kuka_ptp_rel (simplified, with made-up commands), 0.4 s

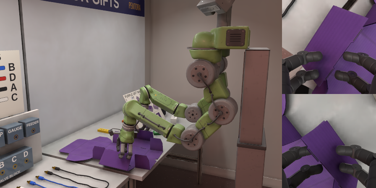R joints 2 -10 48 76 139 133 -104, 517 -181 75, 16 12 -98, -54 -82 -19, 34, tips 18 -31 132, 18 19 128, -18 26 130, -18 -19 128. L joints -4 -31 60 85 139 123 -92, 462 162 75, 24 -5 -97, 56 -81 18, 33, tips 18 31 131, 18 -18 128, -18 -25 128, -18 18 127. Torso joints 718. Base. Camera -97 1303 635, 37 -91 -20, -93 -37 0

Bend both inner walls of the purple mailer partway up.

R: PTP_REL {A1 -0.93, A2 -8.61, A3 11.38, A4 3.70, A5 -9.87, A6 8.85, A7 -11.26}
R: GRIP(23.2)
R: SET_thumb({thumb_x -0.1, thumb_y 7.4, thumb_z -2.5})
R: SET_index({index_x 0.0, index_y -10.1, index_z -4.4})
R: SET_middle({middle_x 0.0, middle_y -9.9, middle_z -5.2})
R: SET_ring({ring_x 0.0, ring_y 10.1, ring_z -4.4})
L: PTP_REL {A1 -1.50, A2 0.94, A3 10.47, A4 -6.83, A5 -8.43, A6 12.61, A7 -12.87}
L: GRIP(42.5)
L: SET_thumb({thumb_x 0.2, thumb_y 9.4, thumb_z 10.4})
L: SET_index({index_x 0.0, index_y -14.0, index_z 10.7})
L: SET_middle({middle_x 0.0, middle_y -13.9, middle_z 10.3})
L: SET_ring({ring_x 0.0, ring_y 14.3, ring_z 10.4})
